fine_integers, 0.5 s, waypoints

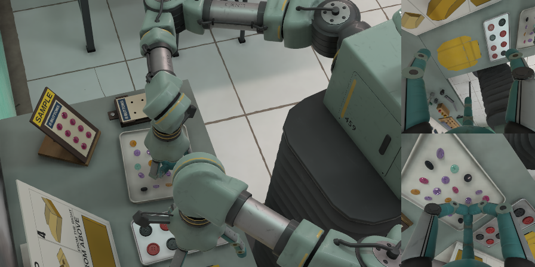R 436 -217 39, 0 0 -100, 2 100 0, 0, tips 0 -8 133, 8 5 133, -7 4 134. L 524 60 241, 0 0 -100, 0 -100 0, 142, tips 0 82 147, 71 -41 147, -71 -41 147. Base. Camera 781 456 1331, -29 -46 -84, -88 48 4
43624,-21657,3897,-362,-31384,-13,36,0,-755,13293,755,456,13299,-705,412,13350,52390,5958,24066,-31396,-1,28,14210,0,8199,14657,7110,-4105,14653,-7109,-4104,14653,0,0,0

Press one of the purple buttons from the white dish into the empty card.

43808,-21684,2389,-362,-31450,67,0,0,-213,13055,128,27,12971,-82,13,12917,52386,5937,24069,-31398,-2,21,14210,0,8202,14656,7110,-4105,14653,-7109,-4104,14653,3,17,4
